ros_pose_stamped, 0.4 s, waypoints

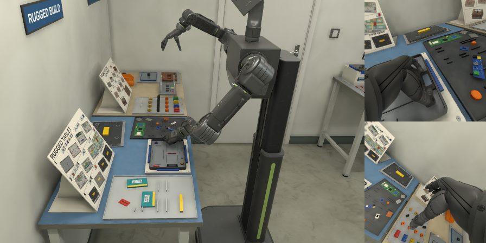R 394 -410 464, 0 0 -100, 100 0 0, 81, tips 13 -10 103, 18 89 104, 3 89 105, -11 90 102, -24 88 86. L 394 -120 19, 1 -50 -87, -100 -2 0, 30, tips 13 -10 91, 13 -68 91, 5 -36 56, -8 -33 50, -18 -33 46. Base. Camera 434 1302 875, -6 -89 -46, -100 5 3
right_pose: {position: {x: 0.3938, y: -0.4099, z: 0.4638}, orientation: {x: -0.707, y: -0.707, z: 0.000, w: 0.002}}
right_gripper: {position: 0.0806}
right_thumb: {thumb_x: 0.0125, thumb_y: -0.0103, thumb_z: 0.1033}
right_index: {index_x: 0.0178, index_y: 0.0890, index_z: 0.1043}
right_middle: {middle_x: 0.0033, middle_y: 0.0895, middle_z: 0.1053}
right_ring: {ring_x: -0.0105, ring_y: 0.0899, ring_z: 0.1022}
right_little: {little_x: -0.0237, little_y: 0.0878, little_z: 0.0858}
left_pose: {position: {x: 0.3943, y: -0.1202, z: 0.0190}, orientation: {x: 0.690, y: -0.676, z: 0.185, w: 0.181}}
left_gripper: {position: 0.0298}
left_thumb: {thumb_x: 0.0126, thumb_y: -0.0098, thumb_z: 0.0912}
left_index: {index_x: 0.0129, index_y: -0.0679, index_z: 0.0912}
left_middle: {middle_x: 0.0055, middle_y: -0.0364, middle_z: 0.0565}
left_ring: {ring_x: -0.0084, ring_y: -0.0334, ring_z: 0.0504}
left_little: {little_x: -0.0177, little_y: -0.0332, little_z: 0.0456}
base: {forward: 0.0000, left: 0.0000, turn_left: 0.000}

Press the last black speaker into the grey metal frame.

right_pose: {position: {x: 0.3942, y: -0.4102, z: 0.4636}, orientation: {x: -0.707, y: -0.707, z: 0.000, w: 0.002}}
left_pose: {position: {x: 0.3944, y: -0.1212, z: 0.0359}, orientation: {x: 0.690, y: -0.676, z: 0.185, w: 0.180}}
left_gripper: {position: 0.0149}
left_thumb: {thumb_x: 0.0129, thumb_y: -0.0140, thumb_z: 0.0910}
left_index: {index_x: 0.0131, index_y: -0.0633, index_z: 0.0905}
left_middle: {middle_x: 0.0055, middle_y: -0.0373, middle_z: 0.0551}
left_ring: {ring_x: -0.0084, ring_y: -0.0350, ring_z: 0.0486}
left_little: {little_x: -0.0182, little_y: -0.0350, little_z: 0.0438}
